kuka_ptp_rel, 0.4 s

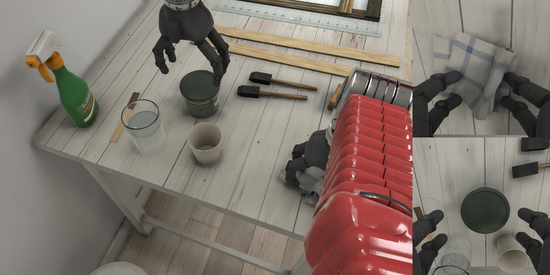R joints 104 11 -108 29 -72 88 16, 727 -217 123, 0 0 -100, -100 0 0, 97, tips 18 -57 147, 18 56 147, -18 57 147, -18 -57 147. L joints 105 -2 -111 94 -87 69 -91, 437 -103 19, 6 0 -100, -99 9 -6, 56, tips 18 37 147, 18 -35 147, -18 -35 146, -18 36 147. Torso joints 330. Camera 495 198 561, 27 -50 -82, -93 -37 -8

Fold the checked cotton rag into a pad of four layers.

R: PTP_REL {A1 -0.01, A2 -0.06, A3 0.00, A4 -0.08, A5 0.00, A6 0.02, A7 -0.03}
R: GRIP(97.5)
L: PTP_REL {A1 -1.34, A2 0.06, A3 0.82, A4 -3.07, A5 2.87, A6 1.06, A7 -4.26}
L: GRIP(59.9)
L: SET_index({index_x 0.0, index_y -3.2, index_z 0.0})
L: SET_middle({middle_x 0.0, middle_y -2.7, middle_z 0.0})
L: SET_ring({ring_x 0.0, ring_y 4.1, ring_z -0.7})
